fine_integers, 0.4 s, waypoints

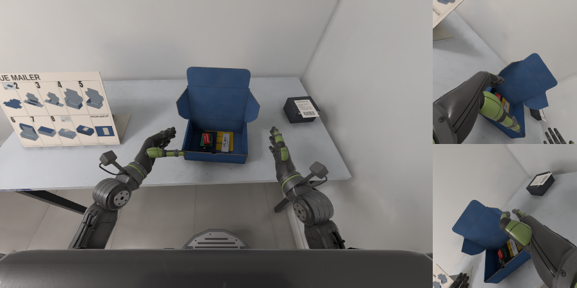R 386 -119 992, 55 82 -13, 81 -57 -16, 45, tips 53 88 73, 26 144 97, 4 153 102, -17 145 97, -40 122 85. L 404 127 986, 43 -89 -13, -88 -44 16, 96, tips 16 12 123, 21 -106 124, 4 -107 125, -13 -108 121, -29 -106 101. Base. Head 0 55. Camera 91 0 1419, 57 0 -82, 0 -100 0
38647,-11922,99214,-17807,-7660,-14330,4529,5282,8824,7330,2638,14364,9657,441,15341,10189,-1735,14529,9710,-4003,12243,8479,40442,12662,98604,16851,-8829,13424,9600,1634,1219,12310,2075,-10585,12414,446,-10659,12544,-1273,-10754,12121,-2891,-10598,10123,0,0,0,3,9615

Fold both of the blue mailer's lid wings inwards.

38643,-11915,99214,-17804,-7655,-14331,8264,3871,1100,12302,2180,11351,12094,441,11838,12349,-1472,12507,11338,-3495,11638,9248,40438,12672,98607,16856,-8834,13424,9600,1496,1231,12308,2067,-10600,12411,441,-10619,12548,-1247,-10780,12117,-2849,-10467,10224,-5,1,0,8,9613
